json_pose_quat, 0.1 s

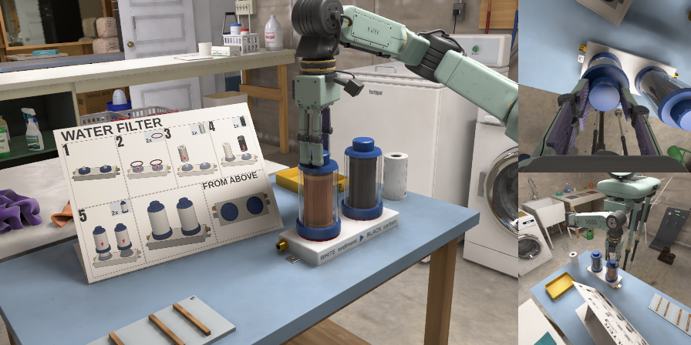R 572 251 1005, 0 0 -100, 27 -96 0, 42. Camera -40 890 1264, 74 -59 -32, -64 -77 -5
{"arm": {"position": [0.572, 0.251, 1.005], "rotation": [0.001, -0.991, -0.137, 0.001], "gripper": 0.042}}

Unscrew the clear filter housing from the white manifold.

{"arm": {"position": [0.574, 0.250, 1.006], "rotation": [-0.003, -0.929, -0.371, 0.000], "gripper": 0.033}}
